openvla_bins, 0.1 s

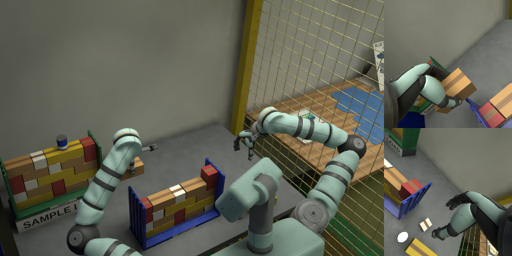R 191 92 1470, -6 88 47, -56 -42 72, 62, tips 13 2 105, 18 77 106, 4 77 106. L -210 128 1320, 8 77 63, 50 52 -70, 45, tips 13 -11 105, 18 -68 106, 3 -68 105. Base. Camera 1188, 5 -82 -58

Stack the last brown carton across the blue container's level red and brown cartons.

128 128 128 128 128 128 197 128 128 128 128 128 128 128 128 128 141 131 131 128 126 127 96 128 128 128 128 128 128 128 128 128 128 128 128
